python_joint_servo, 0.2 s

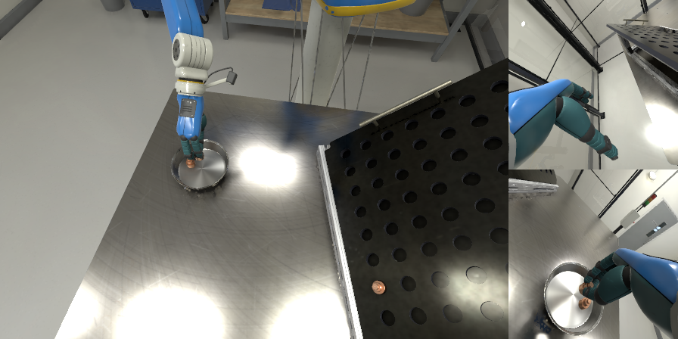R joints -40 71 22 111 -135 42 -138, 399 -585 84, 11 -5 -99, 90 -42 13, 7, tips 16 36 124, 24 57 125, 7 58 125. L joints 68 71 -36 115 71 -93 54, 559 212 370, 0 0 -100, -100 0 0, 96, tips 15 12 123, 21 -106 124, 4 -106 125. Torso joints 680. Base. Camera 811 -548 640, -50 13 -86, 26 96 -1
right.servo_j([-0.703, 1.242, 0.391, 1.941, -2.357, 0.725, -2.407])
right.gripper.move(0.007)
right.move_thumb(0.016, 0.036, 0.124)
right.move_index(0.024, 0.057, 0.125)
right.move_middle(0.007, 0.058, 0.125)
left.servo_j([1.195, 1.233, -0.633, 2.008, 1.246, -1.622, 0.948])
left.gripper.move(0.096)
left.move_thumb(0.015, 0.012, 0.123)
left.move_index(0.021, -0.106, 0.124)
left.move_middle(0.004, -0.106, 0.125)
torso.move(0.680)
base.move(0.000, 0.000, 0.000)

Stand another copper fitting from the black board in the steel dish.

right.servo_j([-0.661, 1.215, 0.321, 1.910, -2.405, 0.698, -2.401])
right.gripper.move(0.000)
right.move_thumb(0.017, 0.054, 0.118)
right.move_index(0.022, 0.047, 0.122)
right.move_middle(0.006, 0.050, 0.121)
left.servo_j([1.196, 1.232, -0.634, 2.007, 1.246, -1.623, 0.948])
